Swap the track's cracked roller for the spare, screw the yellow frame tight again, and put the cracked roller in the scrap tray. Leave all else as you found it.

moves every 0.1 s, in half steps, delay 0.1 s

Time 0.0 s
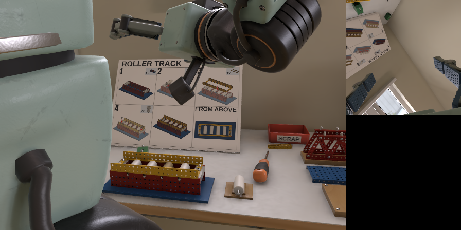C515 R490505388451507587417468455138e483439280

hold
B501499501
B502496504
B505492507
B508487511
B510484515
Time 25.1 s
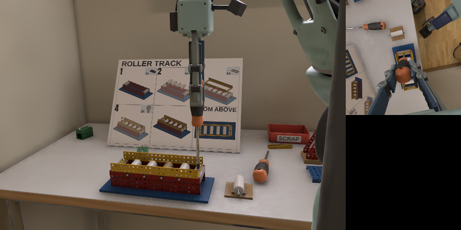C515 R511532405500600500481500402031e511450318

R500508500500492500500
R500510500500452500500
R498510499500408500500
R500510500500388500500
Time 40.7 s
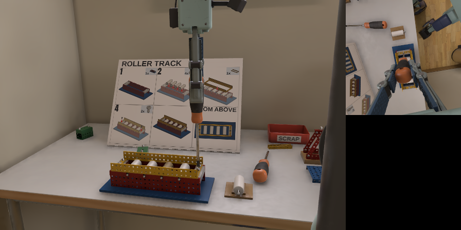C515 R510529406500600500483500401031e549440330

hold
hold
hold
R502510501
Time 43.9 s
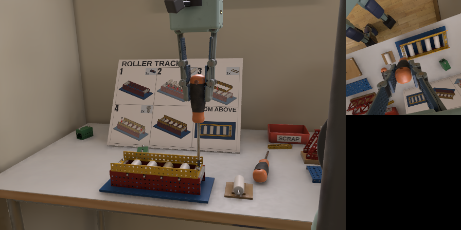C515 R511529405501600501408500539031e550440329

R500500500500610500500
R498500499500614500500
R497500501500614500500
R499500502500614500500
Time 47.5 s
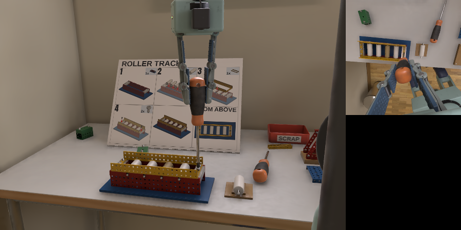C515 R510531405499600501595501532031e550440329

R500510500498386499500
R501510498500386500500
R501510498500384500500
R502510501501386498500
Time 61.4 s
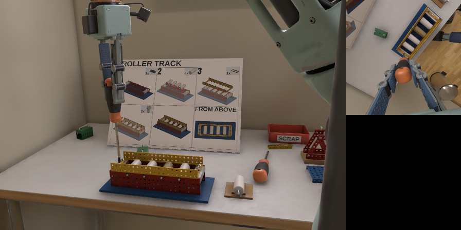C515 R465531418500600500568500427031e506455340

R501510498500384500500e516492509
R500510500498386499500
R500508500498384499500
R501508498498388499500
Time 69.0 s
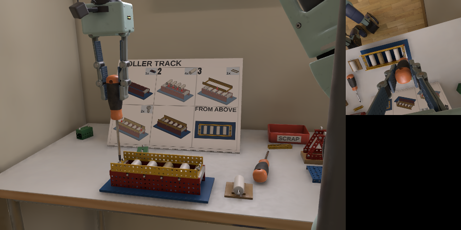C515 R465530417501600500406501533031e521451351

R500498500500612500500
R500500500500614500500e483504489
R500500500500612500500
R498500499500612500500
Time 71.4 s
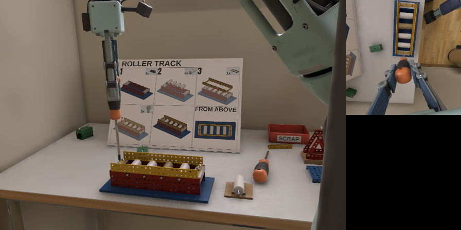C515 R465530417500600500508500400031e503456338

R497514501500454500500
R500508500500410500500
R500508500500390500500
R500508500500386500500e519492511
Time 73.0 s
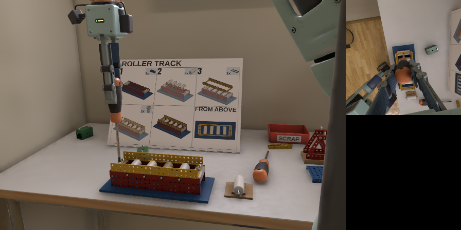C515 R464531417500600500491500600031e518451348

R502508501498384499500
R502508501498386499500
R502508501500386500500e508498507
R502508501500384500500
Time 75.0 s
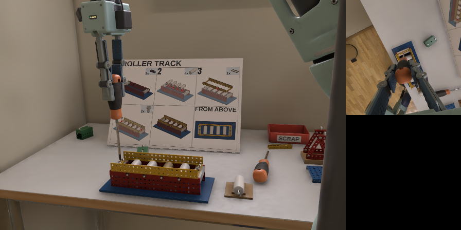C515 R464529417500600499557500582031e515452346

R501500503502612501500
R502500501502614501500
R500498500500612500500e481506485
R500498500500614500500
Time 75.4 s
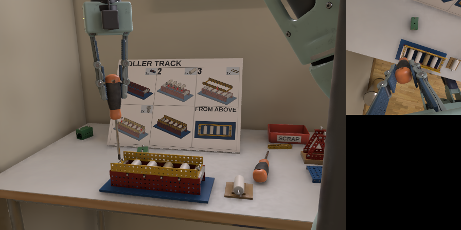C515 R465529417499600500598500520031e513452344

R500500500501612498500
R502500501500612500500
R499500502500612500500
R502500501500612500500
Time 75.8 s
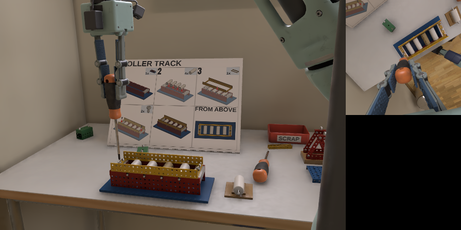C515 R465529418500600500579500439031e509454342

R500500500500614500500e476512482
R500500500500606500500
R500500500501566498500
R502498501501522498500
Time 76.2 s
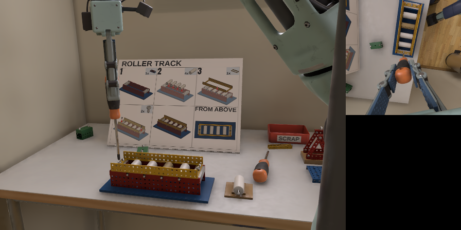C515 R464529418500600500511500401031e504456339

hold
R500500500
R500502500
R500510500
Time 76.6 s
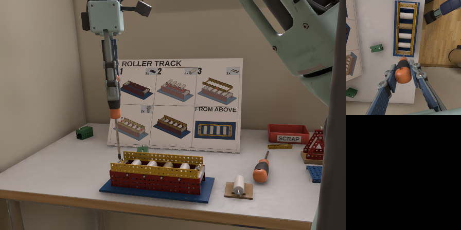C515 R465529418500600500508500400031e504456338

R500520500500492500500
R500514500500452500500
R500508500499410502500
R500508500499392502500
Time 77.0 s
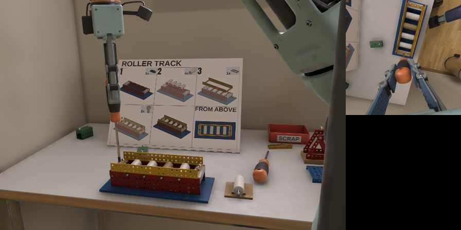C515 R465531418500600501533501406031e504456339

R500508500500388500500
R498508499500384500500e515494510
R500508500498384499500
R500508500498386499500
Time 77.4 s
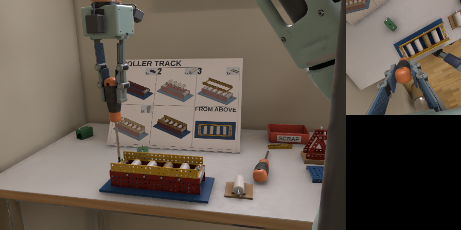C515 R464531417499600501593501462031e509454342

R500508500498384499500
R501508498498388499500
R501508498498388499500
R503508499500384500500
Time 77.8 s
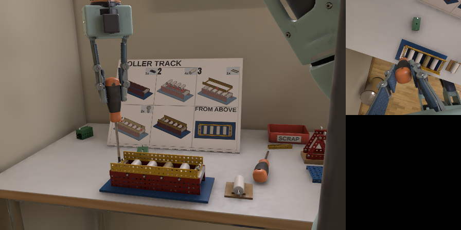C515 R464531417499600500589500546031e513452345

R503508499498384499500e509498509
R502508501498388499500
R500508500499384497500
R503508499501384498500
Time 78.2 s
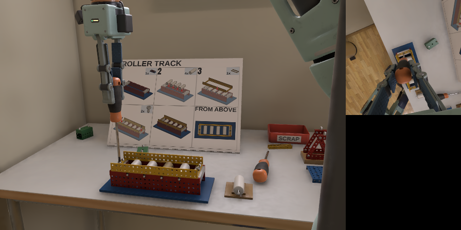C515 R464531417500600500512500599031e517451348

R503508499500384500500
R504508502500386500500
R501508503498388499500
R501508503501384498500e505500507
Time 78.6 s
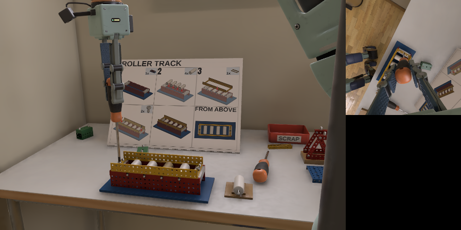C515 R465531417500600500440500580031e520451350

R502508501500386500500e507498504
R502508501500386500500e510498508
R501506503500394500500e511500509
R502498501500436500500
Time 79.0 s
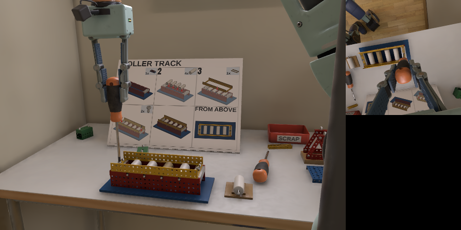C515 R465531417500600500400500507031e522451351

R502488501500484500500
R500486500500544500500
R498492499501590498500
R498500499501608498500
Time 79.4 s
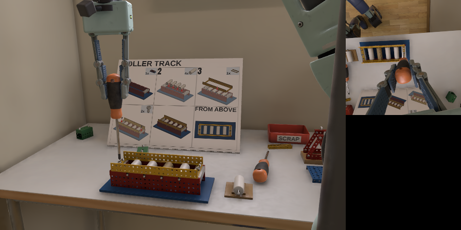C515 R465529417500600500401500513031e522450352

R498500499500612500500
R500500500500612500500
R500500500500612500500
R500500500500612500500e483502486
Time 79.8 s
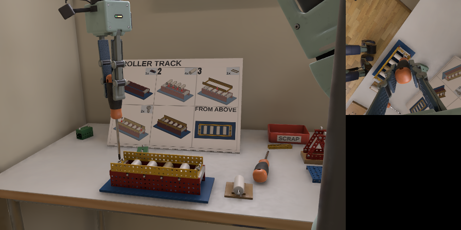C515 R465529417500600500445500584031e520451350

R498498499500612500500
R498500499501612498500
R500500500501612498500
R499500502500612500500
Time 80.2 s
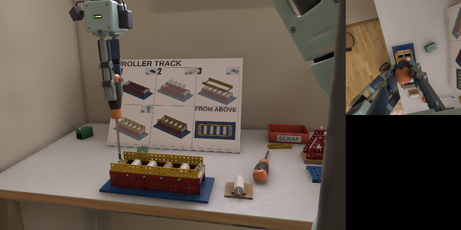C515 R465529417500600500528500596031e517451347

R499500502500612500500
R499500502500612500500
R500498500500614500500e483504486
R500498500500614500500
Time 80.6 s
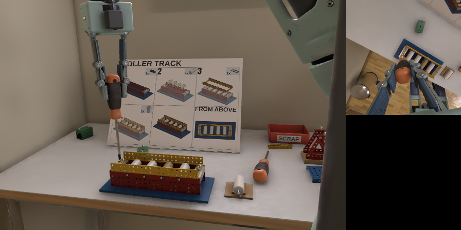C515 R464529417500600500591500541031e514452346

R500500500501612498500
R501500503501612498500
R500500500502612501500
R502500501502612501500e479508484
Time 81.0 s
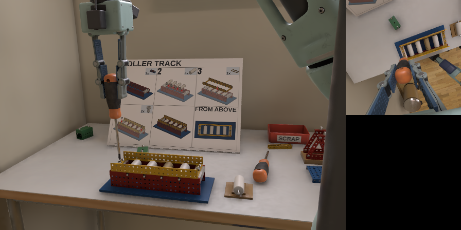C515 R464529418500600500590500457031e510453343

R502500501500614500500
R500500500500612500500
R500498500500604500500
R500498500500564500500
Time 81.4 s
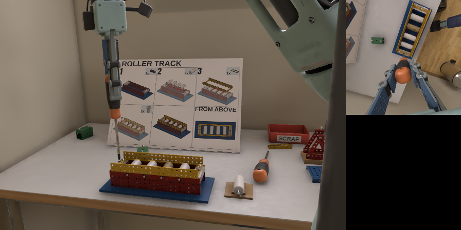C515 R465529418500600500517500402031e505455339

hold
hold
R501500498500500500500
hold
R500502500
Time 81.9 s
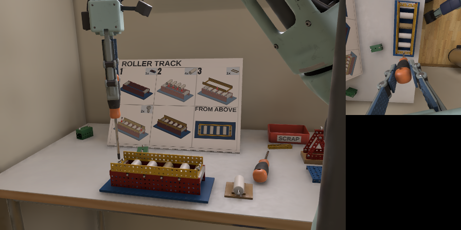C515 R465529417500600500508500400031e505456339

R500510500
R500520500500492500500
R500514500500452500500
R500508500500410500500
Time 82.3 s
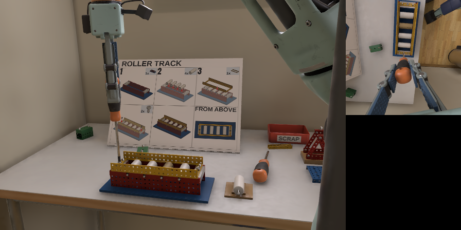C515 R465531418500600500510500401031e505456339

R500508500500390500500e517492511
R500508500500388500500
R500508500498386499500
R500508500498386499500
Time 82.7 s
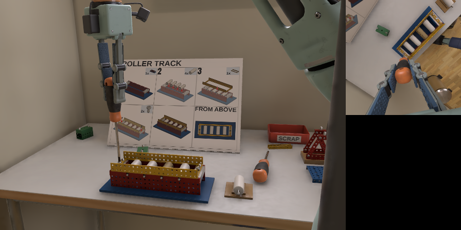C515 R464531417499600501576501435031e509454341

R500508500498386499500
R500508500500384500500
R500508500500386500500e513496509
R501508498500386500500e510498508
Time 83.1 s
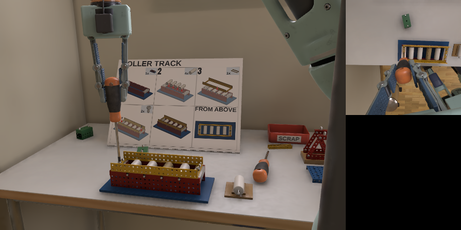C515 R464531417499600500599501515031e513452345

R501508498500386500500
R502508501500386500500
R502508501498386499500
R502508501498384499500
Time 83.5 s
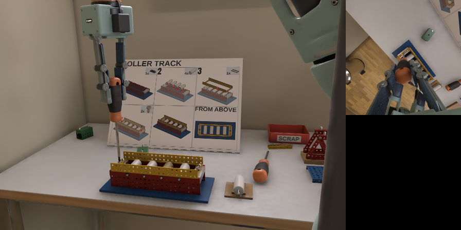C515 R464531417499600500543500590031e517451347

R503508499500384500500
R503508499500386500500
R500508500501386498500e505500507
R502508501499386497500e505500507
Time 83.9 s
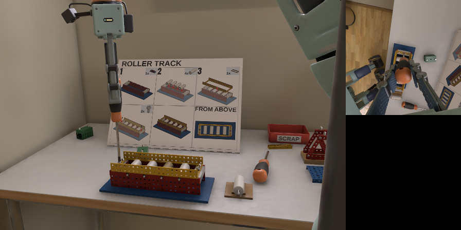C515 R465531417499600500469500595031e519451349

R502508501500386500500e509498509
R504508502500386500500
R502508501500386500500
R501506503498394499500
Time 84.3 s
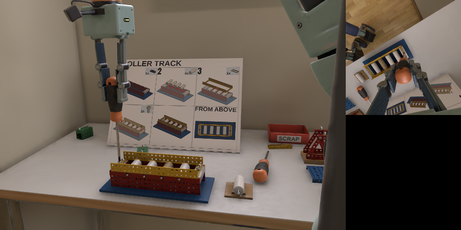C515 R465531417500600500407500538031e521450351

R501498503498434499500
R500488500500486500500
R501486498501544498500
R501492498501590498500
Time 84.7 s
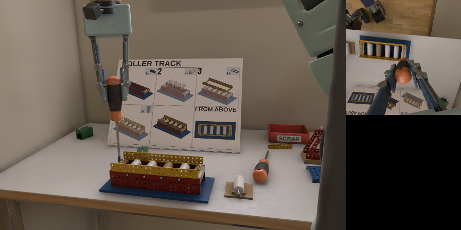C515 R465530417500600500400500490031e523451352

R498500499500608500500
R498500499500612500500
R500498500500614500500e484502487
R498500499500614500500
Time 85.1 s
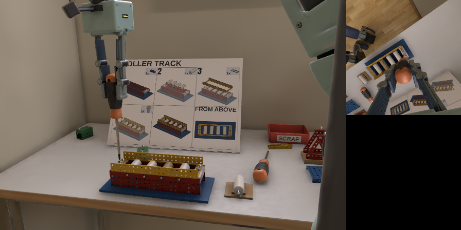C515 R465529417500600500421500562031e521451351

R498500499501612498500
R500500500501612498500
R500500500500612500500
R500500500500614500500
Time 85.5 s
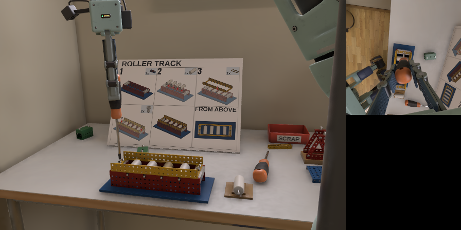C515 R465529417500600500495500600031e518451348

R499500502500614500500
R499500502500612500500e483504486
R499498502500612500500
R498498499501612498500
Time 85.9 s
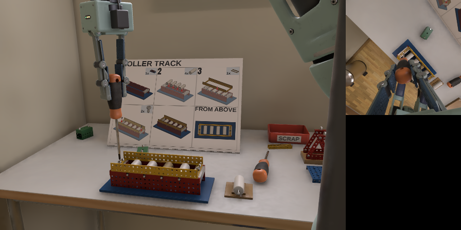C515 R465529417500600500574501568031e515452346

R500500500501610498500
R500500500500614500500
R502500501500612500500
R502500501500612500500e479506484
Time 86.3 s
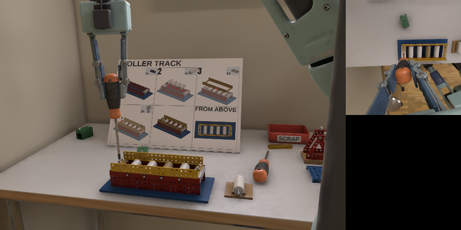C515 R464529417500600500599500488031e512453344

R500500500502612501500
R500500500503614499500
R502498501501612498500
R502498501500604500500
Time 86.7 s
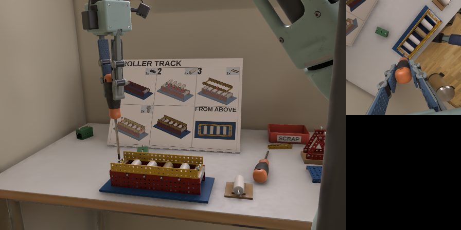C515 R465529418500600501545501411031e507454340

R500500500500564500500
R500500500500522500500
hold
hold
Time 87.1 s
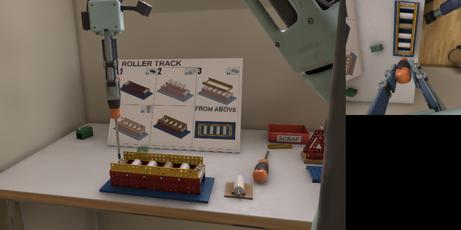C515 R465529418500600500507500400031e505455339

R500510500
R500520500500492500500
R499516502500452500500
R500508500500408500500e513496509
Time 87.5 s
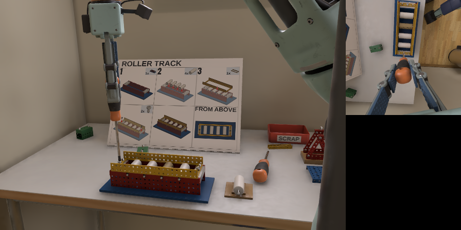C515 R465531418500600501515501401031e506455340

R500508500500390500500e515494510
R500508500500386500500
R500508500498388499500
R500508500498386499500
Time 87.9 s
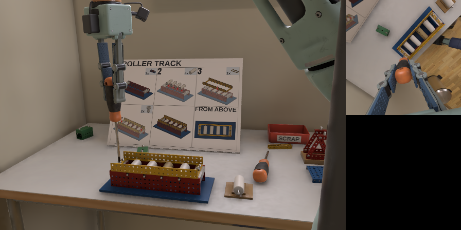C515 R464531417499600501576501435031e509454341

R500508500498384499500
R501508498500386500500
R501508498500386500500
R500508500498384499500e509498509
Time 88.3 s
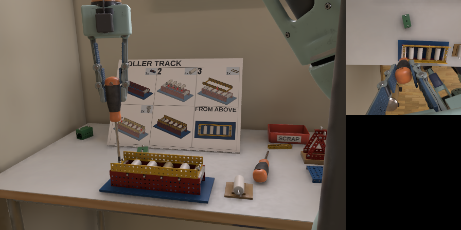C515 R464531417499600500597501525031e515452345

R500508500499384497500e506500510
R501508498501386498500e510500510
R503508499500386500500e513498509
R502508501498386499500
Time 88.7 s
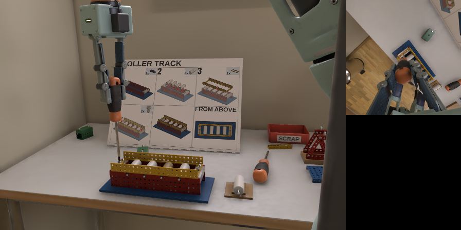C515 R464531417500600500552500585031e516451347

R502508501499386497500
R502508501500384500500
R502508501500386500500
R502508501500386500500
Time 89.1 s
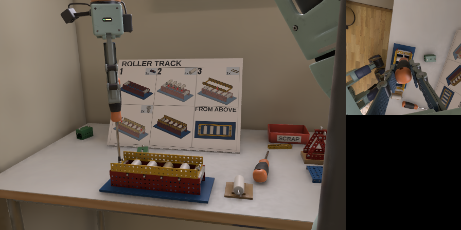C515 R465531417500600500459500591031e520451350

R502508501500386500500
R502508501500386500500e508500507
R502508501500386500500e506500506
R500508500500386500500e508500507
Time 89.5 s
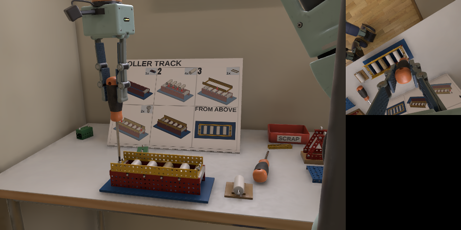C515 R465531417500600500407500538031e522451352

R499508502500390500500
R499508502500400500500
R499508502500438500500
hold
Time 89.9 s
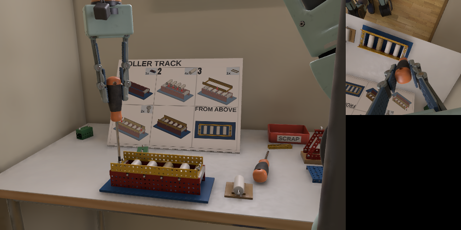C515 R465531417500600500409500458031e524451353

R500508500500496500500
hold
R500506500
R500496496503500499500
R499482490507500499500
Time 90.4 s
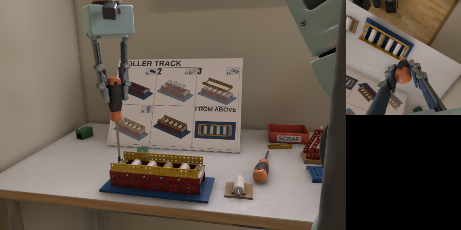C515 R465531417500600501413501450031e524450353

R496454482513500498500
R490434476518500496500
R474432486523504496500
R460444503526508498500
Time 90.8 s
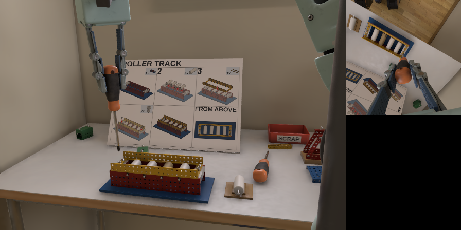C515 R464522414502599510413506450031e527448347

R448470524526510503500
R440492538524510506500
R438508546521512507500
R437510548520512509500
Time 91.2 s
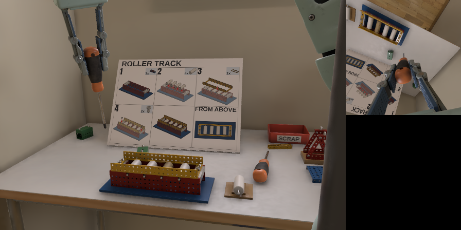C515 R453514418502596528410514459031e522449346

R438510550521512512500
R438512550521512512500
R439518549521512512500
R442528543523512513500
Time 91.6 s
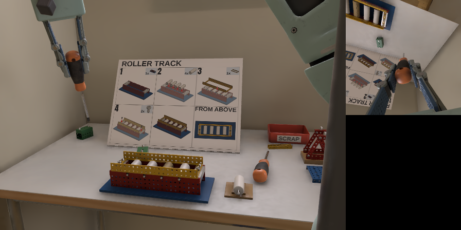C515 R439517429499591542405513470031e512455350

R454552529525512514500
R466578516525512514500
R485592498522510514500e479500463
R501598487518508512500
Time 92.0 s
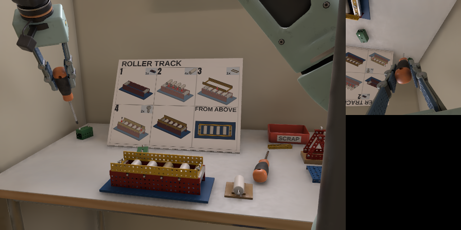C515 R428530436496580559402508483031e503459346

R506598481517508511500
R507590483513508509500
R505570487511506506500
R504546489507504504500
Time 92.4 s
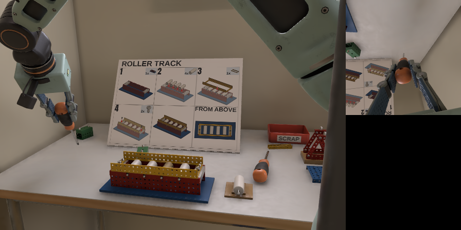C515 R429549433493573568401502488031e499460340

R503534481
R502532476
R502544467
R504560463
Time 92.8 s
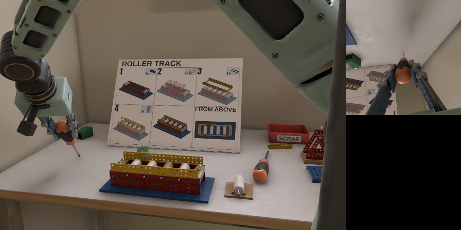C515 R429558429493570571400500490031e495463336

R505570466
R504568472
R502558483
R501544489
